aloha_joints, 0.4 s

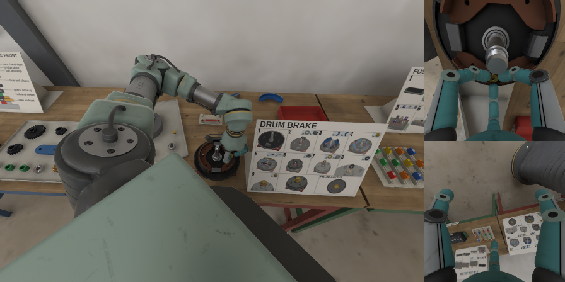R joints -10 123 25 108 -91 111 83, 363 -406 458, 0 0 -100, 0 100 0, 142, tips 0 -82 147, 71 41 147, -71 41 147. L joints 67 58 -92 123 -141 94 119, 371 268 82, -1 -1 -100, 18 98 -1, 17, tips 0 15 133, 14 -8 133, -15 -11 133. Torso joints 488. Base. Head 48 54. Camera 74 53 674, 39 44 -81, 74 -67 0
[1.163, 1.011, -1.612, 2.151, -2.455, 1.635, 2.081, 0.12, 0.000, 0.015, 0.133, 0.014, -0.008, 0.133, -0.015, -0.011, 0.133, -0.173, 2.145, 0.434, 1.888, -1.592, 1.929, 1.447, 1.00, 0.000, -0.082, 0.147, 0.071, 0.041, 0.147, -0.071, 0.041, 0.147, 0.488, 0.000, 0.000, 0.000, 0.836, 0.942]

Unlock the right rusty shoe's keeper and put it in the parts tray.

[1.265, 0.996, -1.757, 2.148, -2.417, 1.551, 1.494, 0.19, 0.000, 0.021, 0.133, 0.018, -0.010, 0.132, -0.019, -0.011, 0.133, -0.173, 2.140, 0.432, 1.895, -1.595, 1.925, 1.453, 1.00, 0.000, -0.082, 0.147, 0.071, 0.041, 0.147, -0.071, 0.041, 0.147, 0.491, 0.000, 0.000, 0.000, 0.836, 0.942]
